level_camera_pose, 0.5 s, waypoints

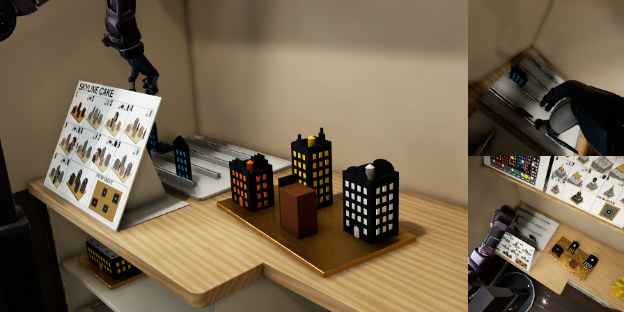R -278 276 1430, -25 95 -21, 73 33 60, 22, tips 13 22 104, 20 57 105, 5 57 105, -8 34 55, -18 33 50. Base. Camera 486, -2 31 95, 100 8 0
R431569607475595479573533560022t500500500i500500500m500500500r500500500l500500500 B500500500

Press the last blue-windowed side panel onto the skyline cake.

R430580608475595479573533560022m500499500
